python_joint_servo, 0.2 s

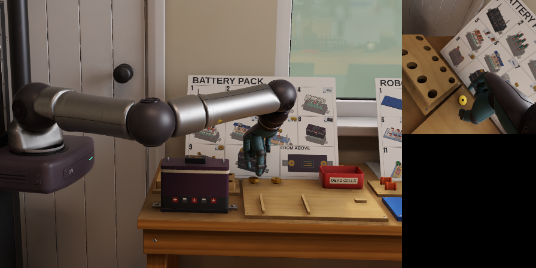R joints 23 89 95 68 -55 85 -75, 562 204 43, 0 0 -100, -50 87 0, 34, tips 15 13 124, 15 80 126, 6 43 75, -9 40 66, -21 39 59. Torso joints 570. Base. Camera 734 -1326 475, -20 96 -22, 98 20 1
arm.servo_j([0.396, 1.553, 1.655, 1.184, -0.968, 1.475, -1.307])
arm.gripper.move(0.034)
arm.move_thumb(0.015, 0.013, 0.124)
arm.move_index(0.015, 0.080, 0.126)
arm.move_middle(0.006, 0.043, 0.075)
arm.move_ring(-0.009, 0.040, 0.066)
arm.move_little(-0.021, 0.039, 0.059)
torso.move(0.570)
base.move(0.000, 0.000, 0.000)

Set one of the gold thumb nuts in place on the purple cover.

arm.servo_j([0.396, 1.564, 1.646, 1.186, -0.974, 1.465, -1.313])
arm.gripper.move(0.029)
arm.move_thumb(0.015, 0.018, 0.124)
arm.move_index(0.015, 0.075, 0.126)
arm.move_middle(0.007, 0.044, 0.074)
arm.move_little(-0.020, 0.039, 0.059)
